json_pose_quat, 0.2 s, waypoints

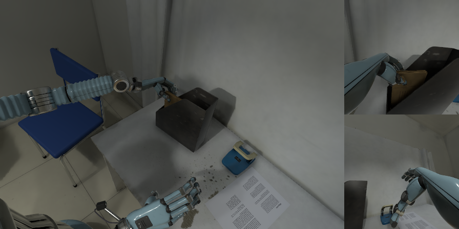R 529 -270 241, 83 30 -47, 56 -51 65, 108, tips 16 11 120, 25 168 120, 7 169 119, -11 169 114, -28 164 94. L 812 57 208, 13 -71 -69, -99 -17 -2, 8, tips 17 -74 126, 25 -99 127, 6 -99 126, -11 -100 122, -28 -97 106. Camera 334 -415 875, 47 45 -76, 74 -67 7
{"right": {"position": [0.529, -0.270, 0.241], "rotation": [0.123, 0.711, 0.478, 0.501], "gripper": 0.108, "thumb": [0.016, 0.011, 0.120], "index": [0.025, 0.168, 0.120], "middle": [0.007, 0.169, 0.119], "ring": [-0.011, 0.169, 0.114], "little": [-0.028, 0.164, 0.094]}, "left": {"position": [0.812, 0.057, 0.208], "rotation": [0.246, 0.700, -0.597, 0.305], "gripper": 0.008, "thumb": [0.017, -0.074, 0.126], "index": [0.025, -0.099, 0.127], "middle": [0.006, -0.099, 0.126], "ring": [-0.011, -0.100, 0.122], "little": [-0.028, -0.097, 0.106]}}

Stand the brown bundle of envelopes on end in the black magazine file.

{"right": {"thumb": [0.016, 0.010, 0.119], "index": [0.025, 0.168, 0.119], "ring": [-0.011, 0.169, 0.115], "little": [-0.028, 0.166, 0.093]}, "left": {"position": [0.812, 0.058, 0.205], "rotation": [0.246, 0.700, -0.597, 0.306], "gripper": 0.000, "thumb": [0.019, -0.087, 0.121], "index": [0.023, -0.089, 0.123], "middle": [0.006, -0.094, 0.125], "ring": [-0.011, -0.098, 0.122], "little": [-0.028, -0.098, 0.106]}}
